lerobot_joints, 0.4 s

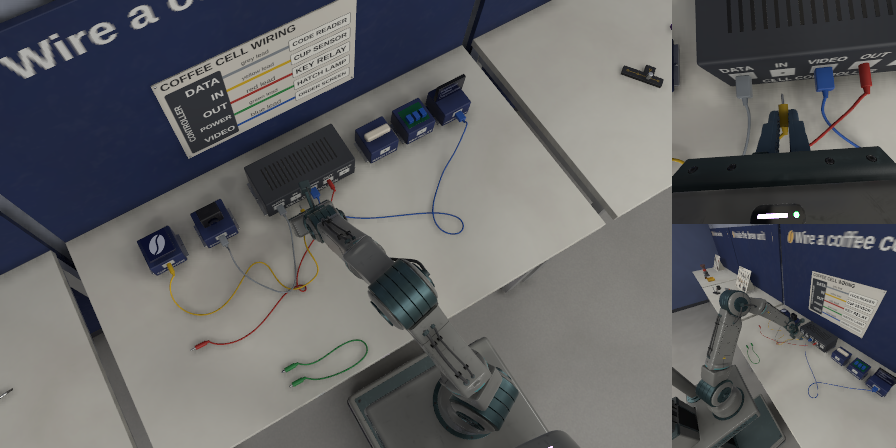R joints -26 34 -18 106 14 11 1, 659 110 50, 51 0 -86, 0 -100 0, 10. Torso joints 432. Base. Camera 122 312 1441, 32 -17 -93, -49 -87 -1
{"j1.pos": -26.4, "j2.pos": 34.1, "j3.pos": -17.7, "j4.pos": 106.0, "j5.pos": 13.8, "j6.pos": 11.2, "j7.pos": 1.3, "grip.pos": 9, "t1.pos": 432.2, "forward.pos": 0.0, "left.pos": 0.0, "turn_left.pos": 0.0}

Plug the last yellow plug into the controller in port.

{"j1.pos": -24.5, "j2.pos": 36.5, "j3.pos": -16.9, "j4.pos": 101.3, "j5.pos": 13.8, "j6.pos": 13.5, "j7.pos": 0.8, "grip.pos": 0, "t1.pos": 432.2, "forward.pos": 0.1, "left.pos": 0.0, "turn_left.pos": 0.0}
